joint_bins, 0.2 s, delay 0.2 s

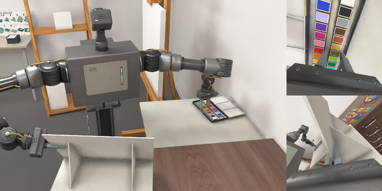R joints 83 82 -103 125 -11 31 -83, 418 -246 1065, 18 95 -27, 81 -30 -50, 3. L joints 84 64 120 104 67 -9 -75, 7 666 828, 1 0 -100, 3 -100 0, 38. Torso joints 753. Base. Camera 1306 -180 1798, -82 26 -51, 30 95 0

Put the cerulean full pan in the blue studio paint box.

128 128 128 128 128 128 128 0 122 127 123 109 128 134 105 100 128 128 128 128
